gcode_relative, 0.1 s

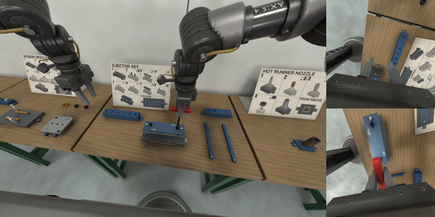R 446 -38 240, 0 0 -100, 100 -5 0, 18. L 453 345 284, 0 0 -100, 100 -6 0, 40. Base. Camera 131 7 580, 69 6 -72, 9 -100 0

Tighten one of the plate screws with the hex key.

T1 G91 G1 X-0.9 Y1.0 Z-1.1 A0.0 B0.0 C0.0 S0.0
